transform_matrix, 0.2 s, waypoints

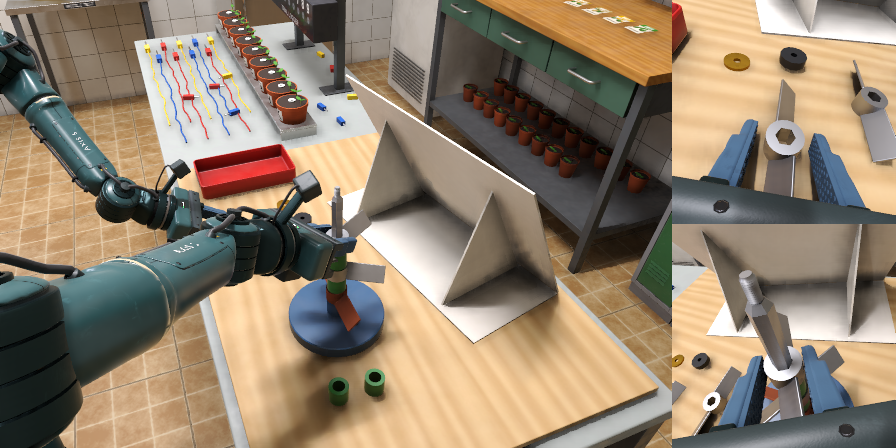R 562 191 182, 59 63 -50, 73 -68 0, 33. L 387 406 28, 85 18 -50, 20 -98 -1, 48. Camera 525 -356 656, 5 77 -63, 100 -6 0
right matrix: 0.341 0.733 0.589 0.562 0.368 -0.680 0.634 0.191 0.865 0.001 -0.502 0.182; gripper: 0.033
left matrix: 0.492 0.202 0.847 0.387 0.097 -0.979 0.177 0.406 0.865 -0.005 -0.501 0.028; gripper: 0.048

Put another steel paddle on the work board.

right matrix: 0.339 0.734 0.589 0.562 0.368 -0.680 0.635 0.190 0.866 0.002 -0.500 0.198; gripper: 0.000
left matrix: 0.491 0.202 0.847 0.387 0.097 -0.979 0.178 0.406 0.865 -0.005 -0.501 0.028
